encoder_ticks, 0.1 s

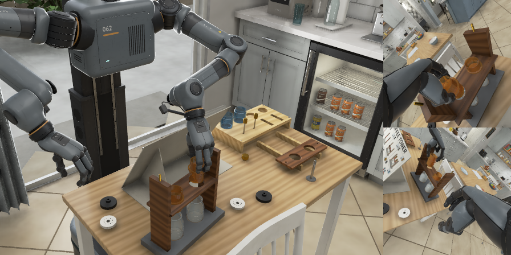R joints 87 118 -111 129 109 -29 -27, 441 -377 292, 0 0 -100, 78 62 0, 41, tips 17 18 124, 26 75 125, 6 76 125, -15 76 121. L joints 61 39 -78 108 30 -68 75, 559 -35 241, 0 0 -100, -96 29 0, 40, tips 17 -22 123, 26 -79 124, 6 -79 125, -14 -43 56. Torso joints 734. Base. Camera 1259 -703 937, -64 58 -51, 66 75 3
3042,3396,789,3520,3290,1717,1740,41,17,18,124,26,75,125,6,76,125,-15,76,121,2737,2491,1158,3273,2393,1278,2896,40,17,-22,123,26,-79,124,6,-79,125,-14,-43,56,734,0,0,2048

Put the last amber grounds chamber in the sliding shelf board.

3042,3395,788,3520,3290,1717,1740,42,17,18,124,26,75,125,6,76,125,-15,76,121,2732,2463,1157,3257,2372,1226,2950,26,18,-33,121,26,-73,124,6,-73,124,-13,-43,56,734,0,0,2048
